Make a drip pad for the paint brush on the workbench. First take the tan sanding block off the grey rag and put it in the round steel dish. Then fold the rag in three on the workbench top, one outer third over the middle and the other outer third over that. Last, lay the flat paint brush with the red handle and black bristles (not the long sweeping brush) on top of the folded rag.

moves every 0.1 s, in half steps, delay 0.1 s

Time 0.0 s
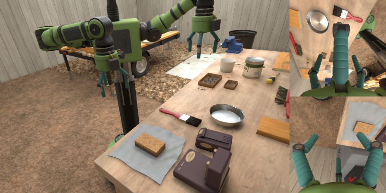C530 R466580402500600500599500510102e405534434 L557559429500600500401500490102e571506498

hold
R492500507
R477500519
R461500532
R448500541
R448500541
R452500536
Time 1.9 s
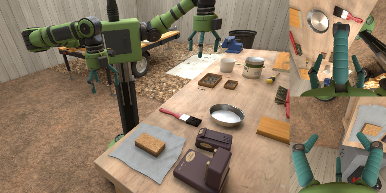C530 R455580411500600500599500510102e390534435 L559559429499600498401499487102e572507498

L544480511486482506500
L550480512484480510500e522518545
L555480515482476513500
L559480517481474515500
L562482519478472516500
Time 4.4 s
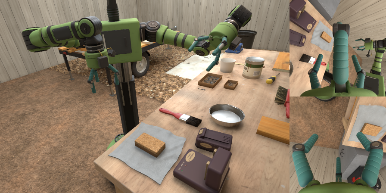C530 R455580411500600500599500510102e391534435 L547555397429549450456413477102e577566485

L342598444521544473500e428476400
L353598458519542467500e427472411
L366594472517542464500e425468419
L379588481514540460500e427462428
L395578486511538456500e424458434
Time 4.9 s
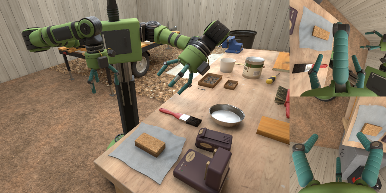C530 R455580411500600500599500510102e391534435 L517573387430568479434427482102e563562464

L412570491510534454500e425452441
L431560494507532452500e425452448
L446550495504528453500e429452454
L462540496503526454500e432454462
Re500500500 L474532493501524455500e433454468
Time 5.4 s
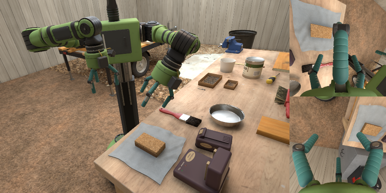C530 R455580411500600500599500510102e391534435 L501586385451587498413451496102e548553453

L486522493501520455500e435454473
L494514490498518456500e439454478
L501506489498516461500e447460486
L505500489496514464500e453464487
L510496489497512467500e455470491
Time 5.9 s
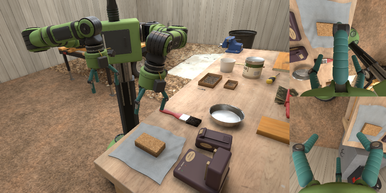C530 R455580411500600500599500510102e391534435 L498590383478598502403478509102e535544447

L512494490495508470500e464474491
L512492490497506476500e469476495
L509492491497506480500
L507492495497504485500
L505494496
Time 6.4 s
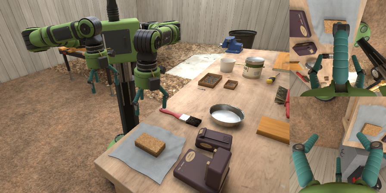C530 R455580411500600500599500510102e390534435 L500589381496600501401496515102e528539446

L504496497499502493500
hold
hold
L500500500
hold
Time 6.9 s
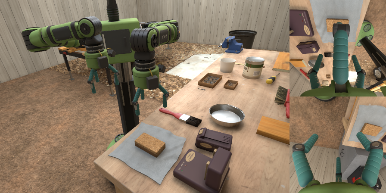C530 R455580411500600500599500510102e390534435 L501588381500600500401500516102e526538446

hold
L500526500
L500556500
L500594500
L500616500
L500624500e507558499
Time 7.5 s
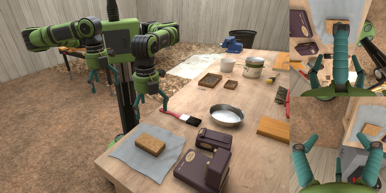C530 R455580411500600500599500510102e390534435 L500595381500600500401500516102e527541445

L500620500
L500602500
L499582502
L500552500
L500528500
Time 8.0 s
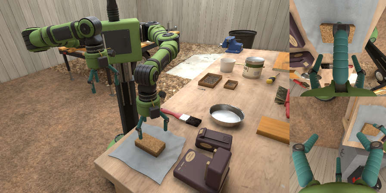C530 R455580411500600500599500510102e390534435 L501617381500600500401500516102e527552445

hold
hold
hold
L501516498
L501534498500498500500
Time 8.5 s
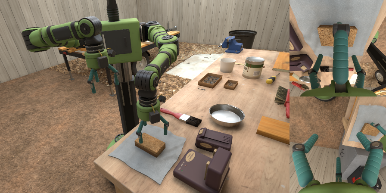C530 R455580411500600500599500510102e390534435 L500620381500600500401500516102e526554445

L501548498
L501552498
L501548498
L500538500
L500526500
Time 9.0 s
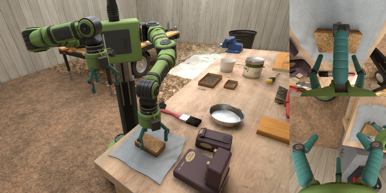C530 R455580411500600500599500510102e391534435 L501629381500600500401500515102e524559445

hold
hold
hold
hold
L499500502500500500477
hold
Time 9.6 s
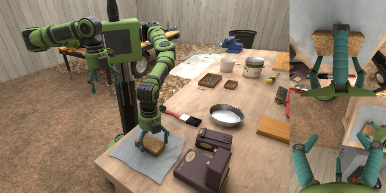C530 R455580411500600500599500510102e391534435 L501631381500600500401500515102e523561445

hold
hold
hold
L500500500500500500492
hold
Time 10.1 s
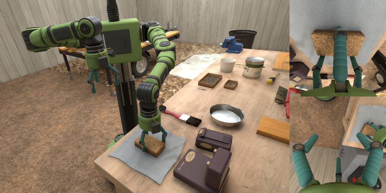C530 R455580411500600500599500510102e391534435 L501631381500600500401500515086e523560445

hold
L506476501
L510452503
L520418506e542450501
L528398512e556438509
L557402525e579438516
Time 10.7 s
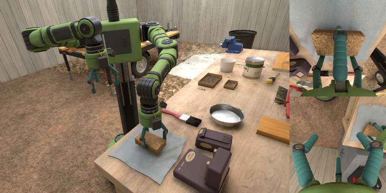C530 R455580411500600500599500510102e390534435 L502626381500600500401500515086e527557446

R502500501500502500500 L584422539
R506506501500510500500 L612452549
R514512503500520500494 L631476556
R521516502501530498500 L639492558
R525520504501538498490e510506498 L642498560e609494572
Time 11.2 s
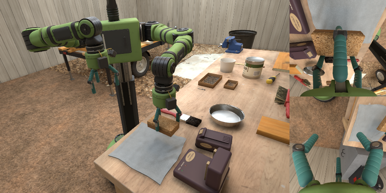C530 R456581411500600500600500506102e391534435 L518611388500600500401500515086e546548452

R525524504502542496500e516512495 L641500562e597494575
R527526505502546496497e518510496 L641500562e591494576
R529526504502546496500 L641500562e581498578
R529524504501548498496 L641500562e572500578
R529524504501548498500 L643500563e564502576
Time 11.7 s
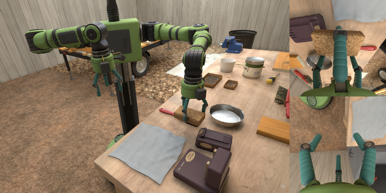C530 R461585412502600501598498479089e394536434 L546611399500600500401500515086e566548466

R529526504502548496496 L641500562e555500576
R528526503502546496500 L641500562e548498572
R528526503502546496497 L640502561
R528524503502546496500 L627516554
R527524505502546496497 L610534548
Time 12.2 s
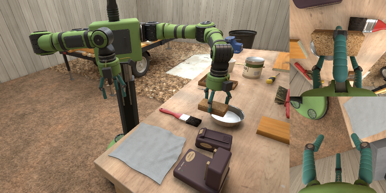C530 R467590413504600501586497449077e398538434 L573611411500600500401500515086e577548481

R525522504501542498500 L583548536
R521520502501536498500 L555552524
R515514501501524498500 L530540511
hold
hold
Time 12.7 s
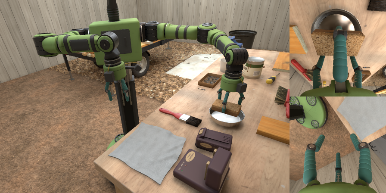C530 R472594413506600501569497428074e401539433 L590619418500600500401500515086e580551486

hold
hold
L500510500
L500520500
L501528498
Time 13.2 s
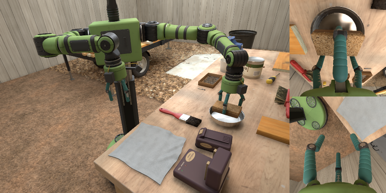C530 R472595413506600501567496426074e401540433 L590621418500600500401500515086e580551486

L501530498
L501528498
L503524499
L503520499
L501516498
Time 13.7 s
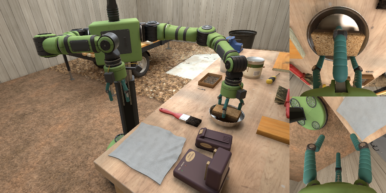C530 R472595413506600501567496426074e401540433 L590626418500600500401500515086e579554485

L500510500
hold
hold
L501504498
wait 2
L501504498500500500510
hold
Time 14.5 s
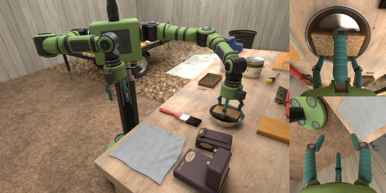C530 R472595414506600501567496426074e401540433 L590628418500600500401500515086e579554485

hold
hold
R502500501500502500497 L500498500
R508506502500512500500 L500488500
R514512503501524498495 L500474500
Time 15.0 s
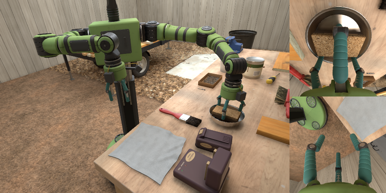C530 R472595413506600501567496426071e401540433 L590628417500600500401500515095e579554485

R521518502501536498500 L502452501
R525522504501542498496 L500432500500500500460
R527524505501546498500 L493420496500500500460
R527524505502548496497 L480418492502498501460e501468498
R528524503502550496500 L449438476502498501461e493474483
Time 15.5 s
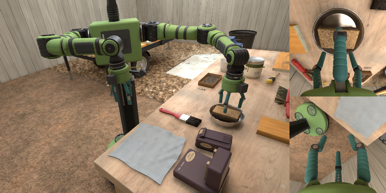C530 R476598414507600500547496412062e404541433 L590617417500600500401500515071e580551486

R528524503502550496496 L419460461502496501500e482480466
R528526503502548496500 L391482449500496500500e475490453
R529526501502548496497 L377494441500494500500e467496442
R530526502502548496500 L372498439500494500500e459496436
R529524504502550496497 L370500438500492500500e451496430
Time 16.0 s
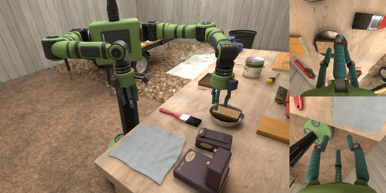C530 R482603415509600498515497401054e408543433 L573611409500600500401500512044e577548480

R529526504502550496500 L367500438
R527528505501548498496 L367500438500492500500
R528532503501548498500 L367500438
R528534503501548498500 L372502439500494500500
R528542503502550496500 L386514446499494502500
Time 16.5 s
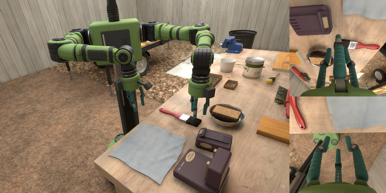C530 R487609415510599496482498402047e413546433 L547610397500600500400500508044e566548466

R528550503502548496496 L407530457
R528562503502544496500 L439558471e454524467
R525570504501540498500 L467580485
R521572504501532498500 L488584494
R514564503501524498500 L498574499
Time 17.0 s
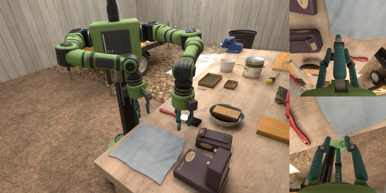C530 R492620416510599494453500412043e419551433 L532619390500600500400500505044e554551456

R508544502 L500548500
hold
R500508500498502499500 L500508500
hold
hold
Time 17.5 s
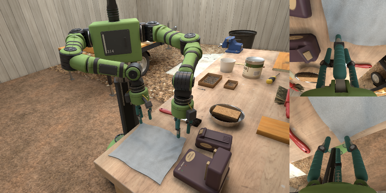C530 R494627416510599494446500416043e421556434 L532627390500600500400500505044e553556456

hold
R504514500 L505514496
R511526501 L509526491
R511536501 L509536491
R509534500 L506534492
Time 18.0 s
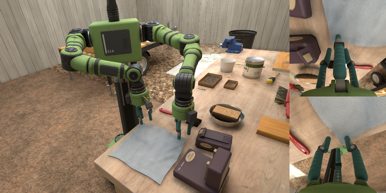C530 R494629416510599493446500416043e421557434 L533629390500600500400500505044e552557455

R503524499 L502526496
hold
hold
L502504501
L502504501501500498500
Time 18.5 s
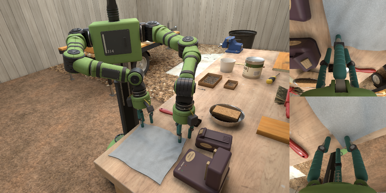C530 R495632416510599493446500416043e423559435 L534633389499600500400499505044e550559455

hold
hold
R500504500
hold
R501506498
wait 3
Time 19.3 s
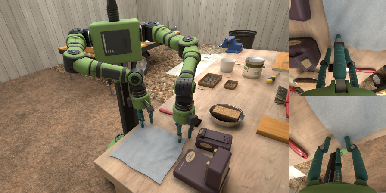C530 R495633416510599493446500416043e423559435 L534633389500600499400500505044e550559455

R499506497500500500494 L499506497502500501494
R498506495500500500489 L498506495502500501488
R496506491 L497506492
R496506491500500500493 L497506492501500498493
R495506488 L496506491
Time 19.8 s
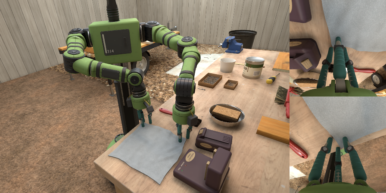C530 R495633416510599493446500416029e423560435 L533633388499600500400499505029e549560454

R496506491500500500493 L497506492501500498494
R495506488 L497506492
R496508491501500498494 L497506492502500501494
R494508490 L496506491
R496508491503500499496 L497506492501500498496
